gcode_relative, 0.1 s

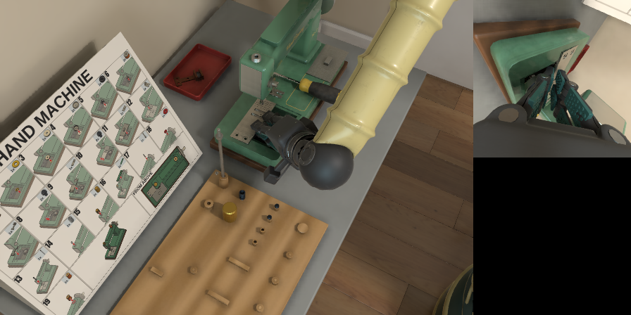R 858 -1 64, 57 -62 -53, 59 -14 80, 7. Base. Camera 727 605 840, 17 -54 -82, -96 -29 -1

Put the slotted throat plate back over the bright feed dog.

G91 G1 X0.0 Y0.0 Z0.0 A0.1 B0.3 C0.0 S6.0
